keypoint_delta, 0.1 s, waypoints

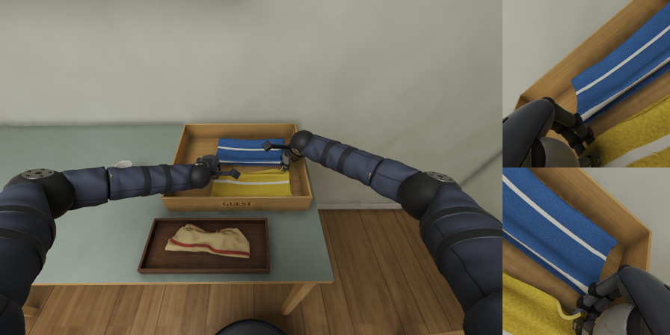R 133 624 545, 0 99 -11, 0 11 99, 0, tips 19 44 123, 25 54 125, 7 51 123, -10 43 56, -22 42 51. L -134 631 517, 0 98 21, 1 21 -98, 1, tips 19 -41 123, 23 -59 126, 5 -56 124, -10 -43 56, -22 -42 51. Base. Head 0 49. Camera 677, 0 75 66, 100 0 0

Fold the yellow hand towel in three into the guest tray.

R500501504t498513495i497492497m499496498r500499503l500500500 L500501502499498505499500496t499488495i498510497m501505497r500500501l500502501 B500500500 E502499
